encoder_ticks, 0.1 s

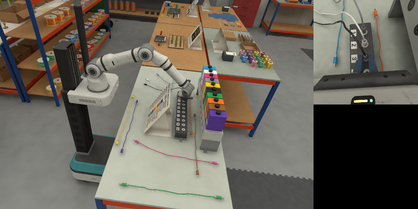R joints 4 59 72 41 60 -120, 721 79 85, -1 57 -82, 100 1 0, 14. Torso joints 604. Base. Camera 599 -1275 1066, -5 78 -62, 99 12 7
2096,2722,2871,2519,2726,681,14,604,0,0,2048

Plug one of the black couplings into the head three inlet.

2096,2727,2869,2522,2722,677,0,604,0,0,2048
